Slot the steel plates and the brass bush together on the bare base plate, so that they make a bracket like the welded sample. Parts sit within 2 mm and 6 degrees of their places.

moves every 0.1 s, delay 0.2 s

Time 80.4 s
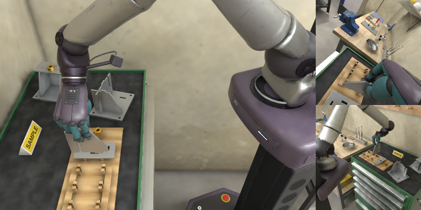C544 R454640366500600500499500400000t515537624i524550626m506551625r490543556l478542551e513533365

R504480550499506500500
R505483553499506500500
R505485556499507500500
R506488557499507500500e497500528
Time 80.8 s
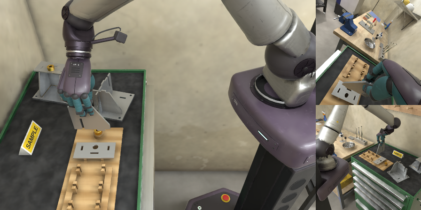C544 R455632379500600500494500400000t515537624i524550626m506551625r490543556l478542551e515529371

R506491557499507500500t507537480
R506494556499507500500
R507497556500508501500
R507498555499509501500
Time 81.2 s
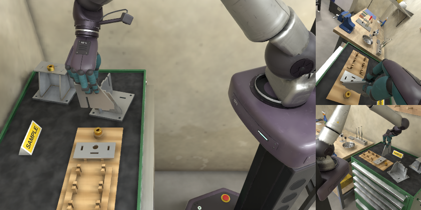C544 R457628397500600498486498401000t515537624i524550626m506551625r490543556l478542551e514529379

R508499555499509502500
R507499554499509502500
R507500554499508503500
R507501553500507502500
